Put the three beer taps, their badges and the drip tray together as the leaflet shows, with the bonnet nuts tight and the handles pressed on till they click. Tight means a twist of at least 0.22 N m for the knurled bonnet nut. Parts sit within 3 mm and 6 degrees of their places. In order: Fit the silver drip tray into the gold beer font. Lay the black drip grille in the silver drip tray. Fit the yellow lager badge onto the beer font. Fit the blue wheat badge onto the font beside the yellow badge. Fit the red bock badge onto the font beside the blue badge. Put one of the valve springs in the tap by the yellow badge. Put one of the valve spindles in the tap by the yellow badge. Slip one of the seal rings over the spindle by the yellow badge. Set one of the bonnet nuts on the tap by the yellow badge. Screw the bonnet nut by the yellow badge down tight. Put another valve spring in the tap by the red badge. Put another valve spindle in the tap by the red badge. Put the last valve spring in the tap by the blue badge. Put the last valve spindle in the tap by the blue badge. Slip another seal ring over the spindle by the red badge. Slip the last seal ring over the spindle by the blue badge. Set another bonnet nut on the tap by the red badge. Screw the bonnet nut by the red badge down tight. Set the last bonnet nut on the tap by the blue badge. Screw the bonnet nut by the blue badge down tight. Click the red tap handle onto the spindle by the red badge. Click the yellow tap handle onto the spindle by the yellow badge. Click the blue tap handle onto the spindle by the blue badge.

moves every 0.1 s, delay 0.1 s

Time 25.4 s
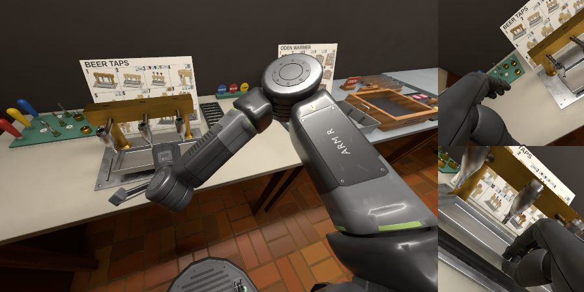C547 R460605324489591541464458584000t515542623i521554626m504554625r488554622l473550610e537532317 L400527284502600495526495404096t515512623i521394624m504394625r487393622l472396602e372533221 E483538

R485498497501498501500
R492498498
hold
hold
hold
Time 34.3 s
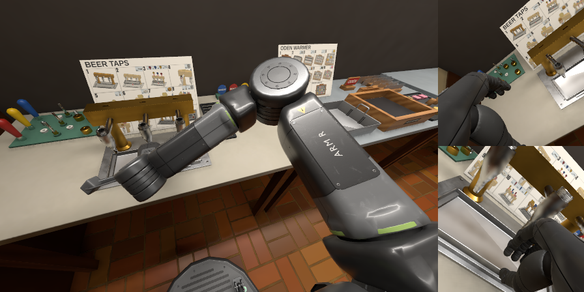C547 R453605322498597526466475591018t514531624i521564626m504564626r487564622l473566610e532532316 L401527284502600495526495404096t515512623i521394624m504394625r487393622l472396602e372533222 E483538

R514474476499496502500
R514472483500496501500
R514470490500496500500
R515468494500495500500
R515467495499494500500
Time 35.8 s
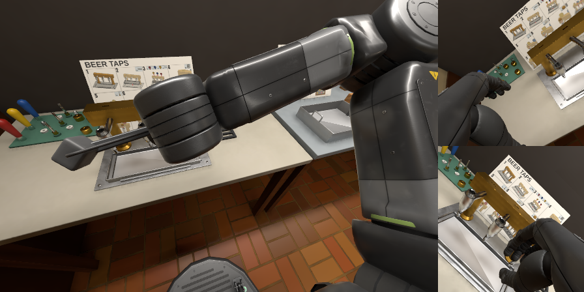C547 R470566311491597523447476581018t514531624i521564626m504564626r487564622l473566610e563512311 L400527284502600495526495404096t515512623i521394624m504394625r487393622l472396602e371533221 E483538

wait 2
R501500498499500500500
R501503497496500501500e501499499
R501505495493500501500
R502508493490501501500
R501509491487502502500e503504502
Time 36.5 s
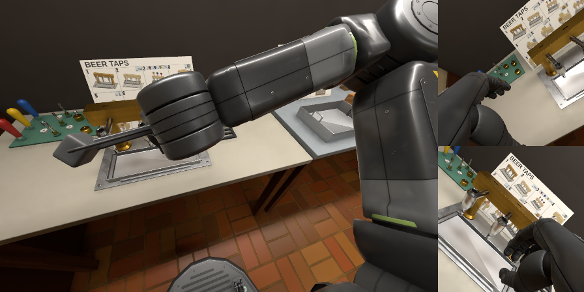C547 R470567310491598518447480582018t514531624i521564626m504564626r487564622l473566610e564512311 L400527284502600495526495404096t515512623i521394624m504394625r487393622l472396602e371533222 E483538

R500511489484502503500e504503501
R500511486482503503500e505503501
R500512483479503504500e505506502
R499511481476504505500e506507503
R497508480473505506500e508507503
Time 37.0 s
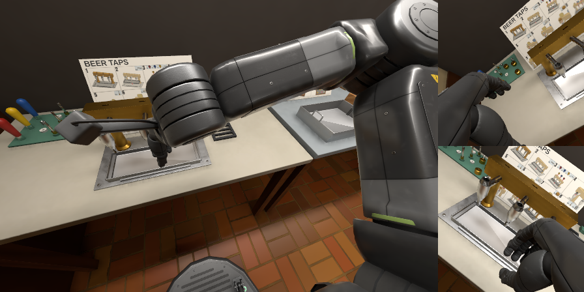C547 R470572302487599491451501587018t514531624i521564626m504564626r487564622l473566610e566513312 L400526284502600495526495404096t515512623i521394624m504394625r487393622l472396602e371533221 E483538

R496505477470507507500e508508503
R494501477467509508500e509510503
R491494478465511509500e510509503
R489489481463513511500e510511503
R487482485461515512500e511511503
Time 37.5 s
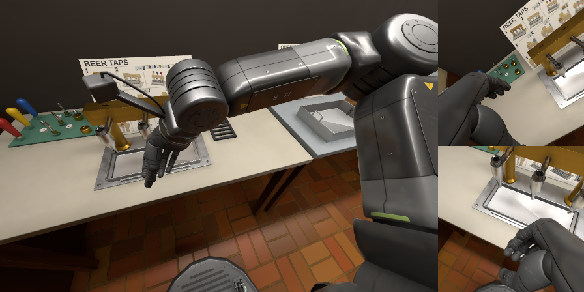C547 R465573289471579446460541582018t514531624i521564626m504564626r487564622l473566610e570517313 L400526284502600495526495404096t515512623i521394624m504394625r487393622l472396602e371533221 E483538

R486477491459517513500e512513503
R483470500458520514500e512513503
R483466511457523514500e513515503
R484461523456526515500e513513501
R487463536455528515500e514515502
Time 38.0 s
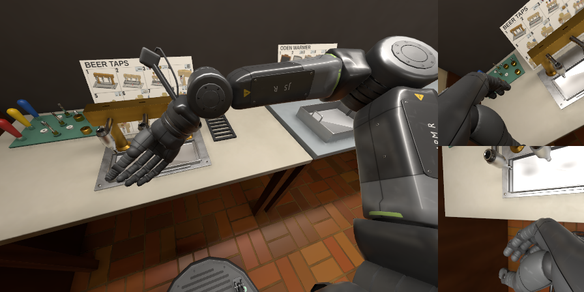C547 R455557287437520425467580550018t514531624i521564626m504564626r487564622l473566610e576524315 L400527284502600495526495404096t515512623i521394624m504394625r487393622l472396602e371533221 E483538

R490464551454530516500e514516502
R496469565453533516500
R504478577453535514500e515515500
R513486586453537514500
R524497591454539513500
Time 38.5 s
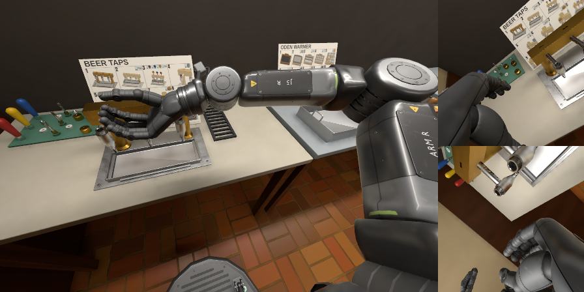C547 R450538318412457478457590500018t514531624i521564626m504564626r487564622l473566610e583531315 L400526284502600495526495404096t515512623i521394624m504394625r487393622l472396602e371533221 E483538

R535510595454540513500
R545518595456541512500e513513498
R553526590458542512500
R560530582459542511500e510512498
R565529572462541511500e508510498
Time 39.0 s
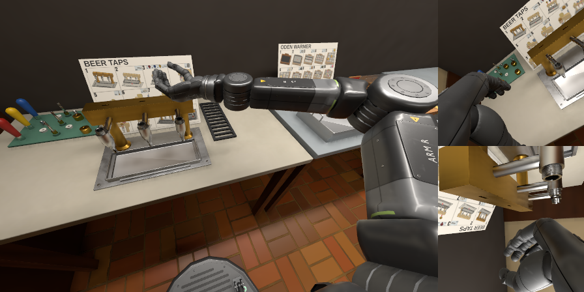C547 R470544369440459569428566477018t514531624i521564626m504564626r488564622l473566610e589536314 L400526283502600495526495404096t515512623i521394624m504394625r487393622l472396602e371533221 E483538

R567527560464539510500e506509499
R567526550465538509500e503509500
R561522537466534509500e501507501
R557517525467531509500e500505501
R549516513467526509500e499506501
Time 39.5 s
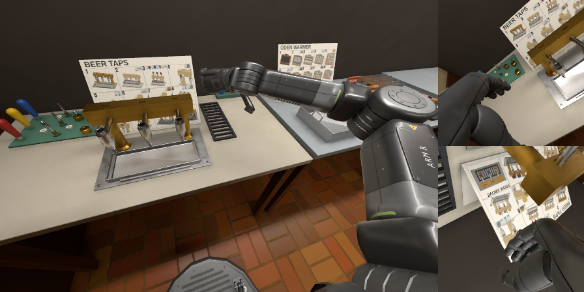C547 R506562399503510599410543498018t514531624i521564626m504564626r488564622l473566610e592541313 L400526284502600495526495404096t515512623i521394624m504394625r487393622l472396602e371533221 E483538

R541510503467522509500e498504501
R533508494467517510500
R525506487467512511500e497505502
R518501482469508512500
R513499477470505512500
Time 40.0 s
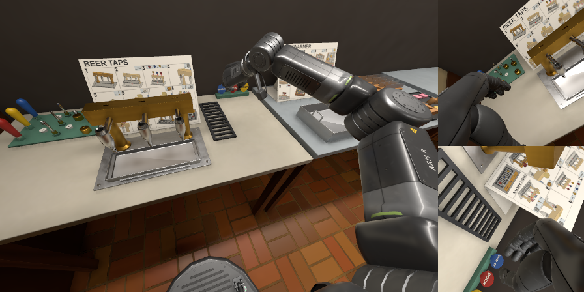C547 R527571398528563572405530510018t514531624i521564626m504564626r488564622l473566610e592543313 L400526284502600495526495404096t515512623i521394624m504394625r487393622l472396602e371533221 E483538

R509495475472501512500e497504502
R506490475475498513500
R504489475477496513500
R503486476480495512500
R503485477482495511500
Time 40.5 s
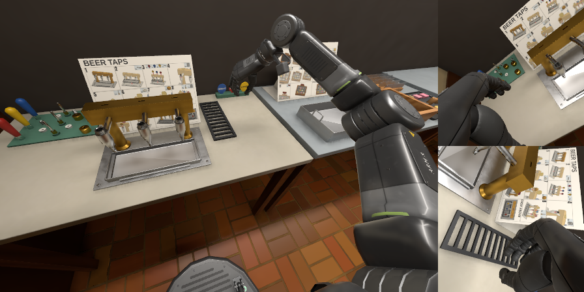C547 R530570385514592538401514502018t514531624i521564626m504564626r488564622l473566610e592544314 L400526283502600495526495404096t515512623i521394624m504394625r487393622l472396602e371533221 E483538

R503484479484494511500
R503485482487494510500
R503486485490494509500
R503488487492495508500
R503490489493496506500
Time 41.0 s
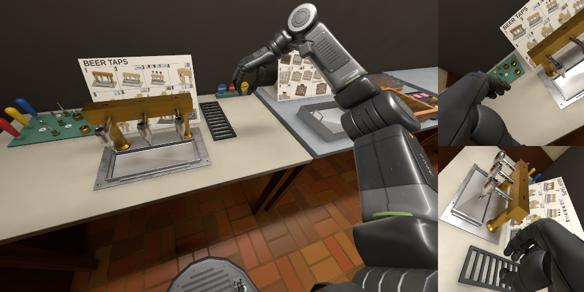C547 R530563372491599511401492490018t514531624i521564626m504564626r488564622l473566610e591545314 L400526283502600495526495404096t515512623i521394624m504394625r487393622l472396602e371533221 E483538

R503492492495497504500
R502495495497498502500
R501497497499499501500
R500499499
hold
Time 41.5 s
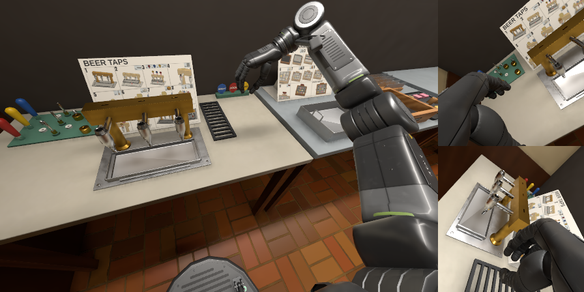C547 R531560369484599503402485486018t514531624i521564626m504564626r488564622l473566610e591545314 L400526283502600495526495404096t515512623i521394624m504394625r487393622l472396602e371533221 E483538

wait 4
R500499498
hold
hold
hold
B502500500
B511500500
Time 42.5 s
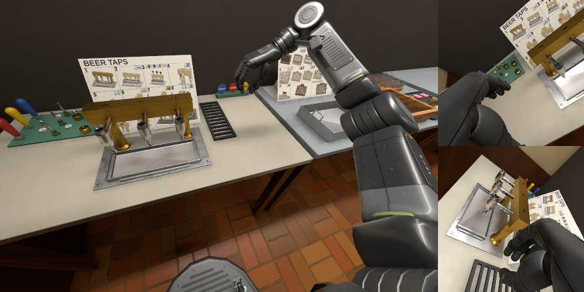C547 R530560369484599503402485486018t514531624i521564626m504564626r488564622l473566610e591546314 L400526283502600495526495404096t515512623i521394624m504394625r487393622l472396602e371533221 E483538

B524500500
B537500500
B546500500
B551500500
B552500500
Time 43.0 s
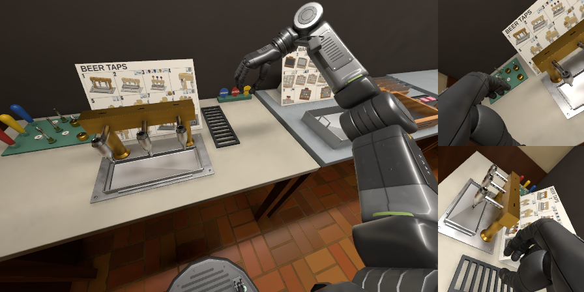C547 R530560369484599503402485486018t514531624i521564626m504564626r488564622l473566610e591546315 L400526284502600495526495404096t515512623i521394624m504394625r487393622l472396602e371533222 E483538

B547500500
B539500500
B528500500
B514500500
hold
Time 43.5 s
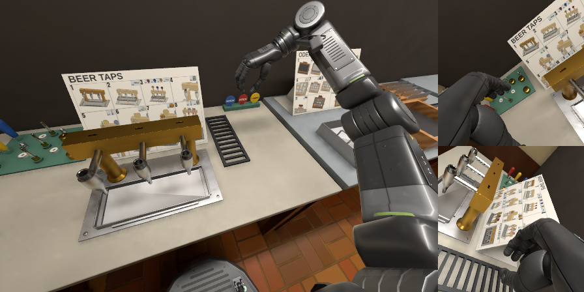C547 R531560368484599503402485486018t514531624i521564626m504564626r488564622l473566610e592545312 L401526283502600495526494404096t515512623i521394624m504394625r487393622l472396602e371532219 E483538

hold
hold
hold
hold
hold
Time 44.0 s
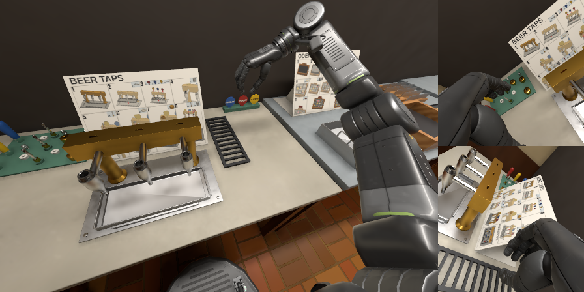C547 R530560369484599503402485486018t514531624i521564626m504564626r488564622l473566610e591546314 L400526283502600495526495404096t515512623i521394624m504394625r487393622l472396602e371533221 E483538

hold
hold
hold
hold
hold
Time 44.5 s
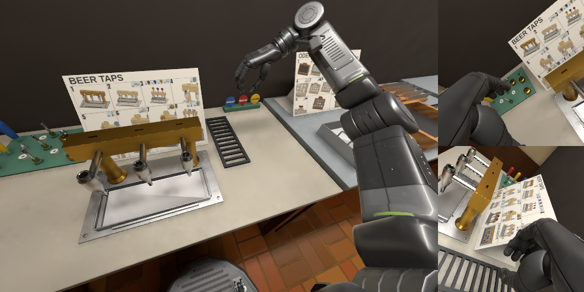C547 R530560369484599503402485486018t514531624i521564626m504564626r488564622l473566610e591546314 L400526283502600495526495404096t515512623i521394624m504394625r487393622l472396602e371533221 E483538

Rt500497501i500503501m500498499
Rt500487503i499515503m500489490r500493496l501498499
Rt500472502i497530501m501479472r502478480l504484491
Rt501465498i495535497m502485461r502476461l507474475
Rt501471496i496526495m501494463r503486458l506477458
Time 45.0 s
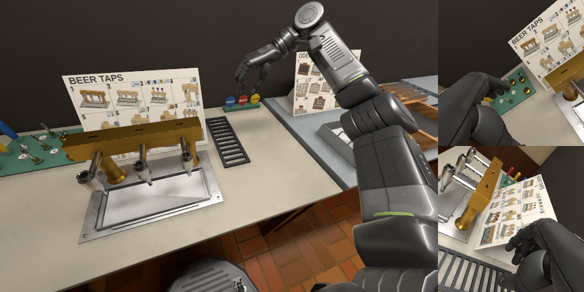C547 R530560369484599503402485486033t514517627i520580628m505550613r487553615l474560607e591546314 L400526283502600495526495404096t515512623i521394624m504394625r487393622l472396602e371533221 E483538

Rr501499471l502491465
Rm500500491r500503487
Rr500500495l500501494
Rr500499495l500500495
Rl500501497
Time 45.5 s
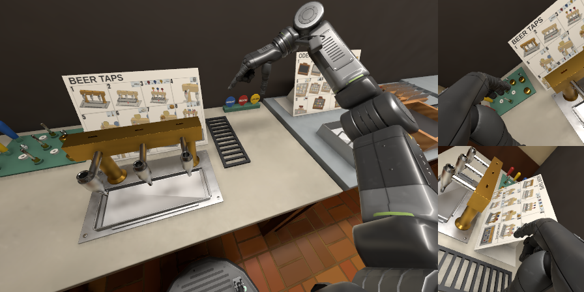C547 R530560369484599503402485486072t515488623i516606623m506544575r490541570l479539563e591546314 L400526283502600495526495404096t515512623i521394624m504394625r487393622l472396602e371533221 E483538

Rl500500498
hold
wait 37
R500505500500499499500t500509501i499489502
R499513501500498498500t500515501i499483502
R498522502501497497500t500515501i500483501
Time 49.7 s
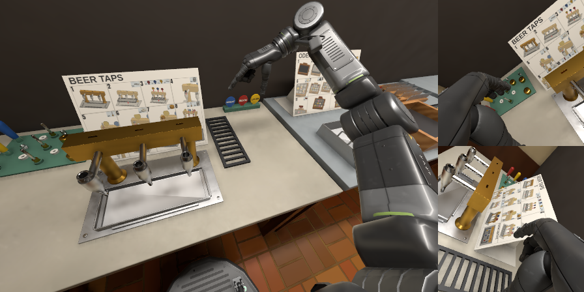C547 R530561369485599503402485486068t515490624i515603624m506544575r490540566l479539560e591546314 L400526283502600495526495404096t515512623i521394624m504394625r487393622l472396602e371533221 E483538

R497527502501496497500t500513500i500488500
R497533502501495496500t500513500i500488500
R497537502501495495500t500514500i500488500
R497538502501495494500t500512500i500488500
R497537503501495495500t500510500i500489500e493510503
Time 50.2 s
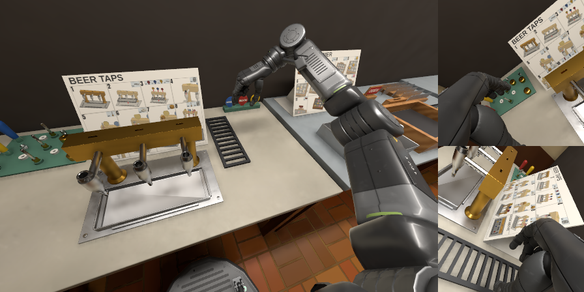C547 R529575370491600503403492479033t515514624i515579625m506544575r490540566l479539560e589551315 L400526283502600495526495404096t515512623i521394624m504394625r487393622l472396602e371533221 E483538

R498537503501495496500t500508500i500495500
R498538502501496496500t500502500i500495500
R498539501501497497500t500503500
R498538501501497498500t500503499i500495499m500500499
R499534501501498498500t501514497i502486496m500500497r500501498l500501498
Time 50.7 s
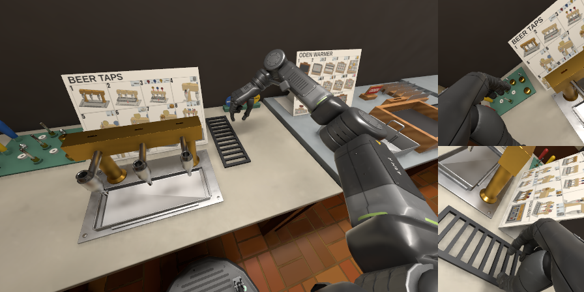C547 R529594372498600504404499471017t515524624i515568626m506544575r490540566l479539560e586557316 L400525283502600495526495404096t515512623i521394624m504394625r487393622l472396602e371532221 E483538

R499530500t500502500i500497500m501500500r500501500l500501500
R500524500501499499500t501508498i501493498m500500499r500500498l500500499
R500516500t499494502i498508502m500500501r500500501l500500501e497504500
R500507499m500500501
Rt499494501
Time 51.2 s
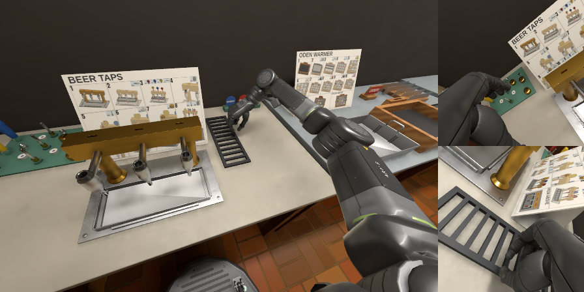C547 R528609372500600505405502469005t516532623i516560624m506543573r490540565l479539559e585563316 L400526283502600495526495404096t515512623i521394624m504394625r487393622l472396602e371532221 E483538

Rt500498500
Ri500501500
hold
R501499500
R501501500
R502502501
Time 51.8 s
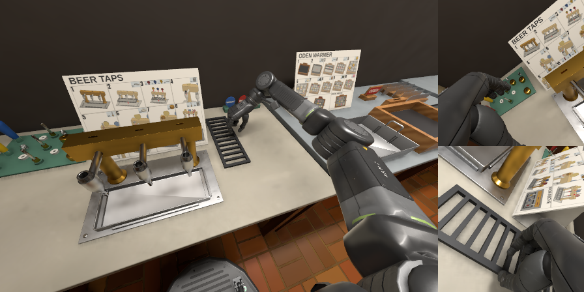C547 R528610373500600505405502469014t515526624i515567625m507543574r490541566l478539560e585563316 L400526283502600495526495404096t515512623i521394624m504394625r487393622l472396602e371533221 E483538

R502504501
R502504501
R502504501
R502504501
R502505500
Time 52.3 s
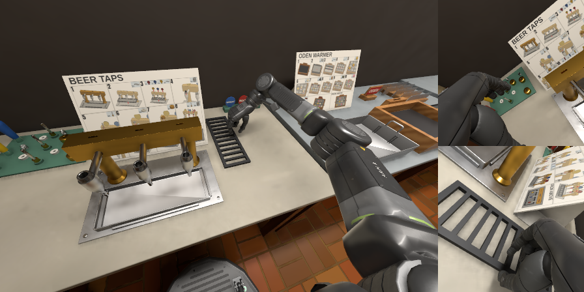C547 R529612374500600505405502469014t515526624i515567625m507543574r490541566l478539560e584564316 L400526283502600495526495404096t515512623i521394624m504394625r487393622l472396602e371533221 E483538

R501506500
R501505500
R500505499
R501505499
R501506499
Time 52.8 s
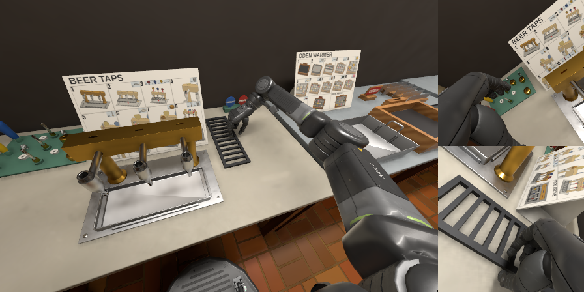C547 R529615374500600505405502469014t515526624i515567625m507543574r490541566l478539560e583566316 L400526283502600495526495404096t515512623i521394624m504394625r487393622l472396602e371533221 E483538

R501505499
R500505499
R500503499
R500499499
hold
